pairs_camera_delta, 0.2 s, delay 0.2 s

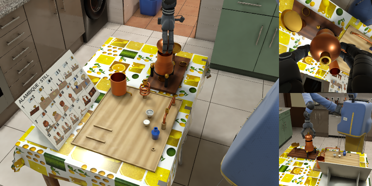R 141 -261 1458, -1 74 67, 6 67 -74, 88, tips 0 -57 177, 15 53 178, -15 53 178. Base. Camera 1046, 0 -74 -67

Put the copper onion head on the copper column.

position x=+0 y=+5 z=+3 rotation rx=+0.1 ry=+0.0 rz=+0.0 grip=-15 thumb thumb_x=+0 thumb_y=+19 thumb_z=-1 index index_x=+0 index_y=-15 index_z=-1 middle middle_x=+0 middle_y=-15 middle_z=-1
